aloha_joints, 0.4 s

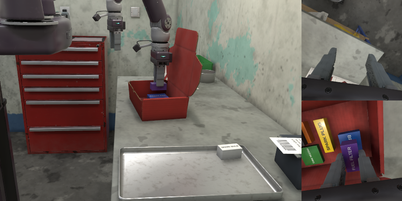R joints -31 60 13 75 -1 33 32, 468 57 84, 0 -1 -100, 1 100 -1, 29. L joints 30 31 9 125 1 14 -22, 337 349 181, 1 0 -100, -15 99 0, 60. Torso joints 879. Base. Camera 176 -943 358, 24 92 -32, 97 -24 3
[0.524, 0.540, 0.158, 2.180, 0.009, 0.247, -0.387, 0.64, -0.545, 1.045, 0.220, 1.301, -0.014, 0.579, 0.565, 0.31, 0.879, 0.000, 0.000, 0.000]

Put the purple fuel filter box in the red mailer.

[0.524, 0.540, 0.158, 2.181, 0.009, 0.247, -0.388, 0.64, -0.545, 1.104, 0.232, 1.263, -0.015, 0.538, 0.565, 0.00, 0.879, 0.000, 0.000, 0.000]
